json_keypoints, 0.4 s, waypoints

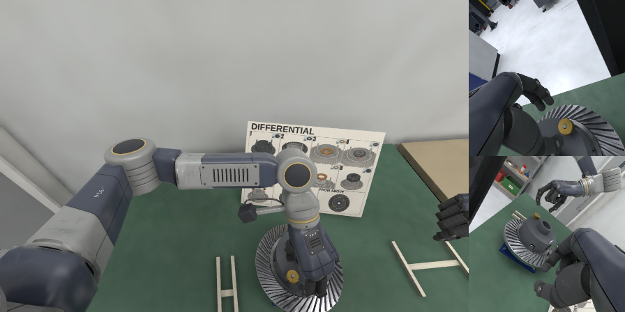R 325 -454 227, -5 33 -94, -17 93 33, 5, tips 15 32 124, 16 61 125, 7 43 74, -10 41 66, -21 39 60. L 244 -125 202, 0 0 -100, 90 43 0, 44, tips 15 -18 125, 24 -76 125, 6 -76 126, -10 -41 66, -21 -39 59. Base. Camera 112 1 704, 67 4 -74, 5 -100 0
{"right": {"points": [330.2, -493.1, 340.6, 326.7, -465.2, 223.2, 322.6, -441.8, 231.6], "thumb": [15.1, 32.1, 124.3], "index": [15.9, 61.1, 125.1], "middle": [6.6, 43.5, 74.4], "ring": [-9.7, 40.6, 65.9], "little": [-20.9, 39.5, 59.7]}, "left": {"points": [244.2, -124.7, 321.7, 272.9, -111.1, 201.7, 215.6, -138.6, 201.6], "thumb": [15.0, -17.7, 124.7], "index": [24.2, -76.3, 125.3], "middle": [6.2, -76.2, 125.5], "ring": [-9.5, -40.6, 65.5], "little": [-21.3, -39.3, 58.8]}, "base": [0.0, 0.0, 0.000]}

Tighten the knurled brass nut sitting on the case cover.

{"right": {"points": [330.3, -492.5, 340.8, 326.9, -464.7, 223.4, 322.7, -441.3, 231.8], "thumb": [15.0, 32.2, 124.3], "index": [15.3, 61.1, 125.3], "middle": [6.6, 43.5, 74.6], "ring": [-9.7, 40.6, 66.1], "little": [-20.6, 39.5, 59.7]}, "left": {"points": [245.4, -123.9, 306.2, 255.9, -104.6, 186.3, 235.8, -143.0, 186.1], "thumb": [15.6, -27.7, 122.5], "index": [23.5, -70.2, 124.9], "middle": [6.2, -70.8, 123.9], "ring": [-9.5, -40.6, 65.6], "little": [-21.2, -39.3, 58.6]}}
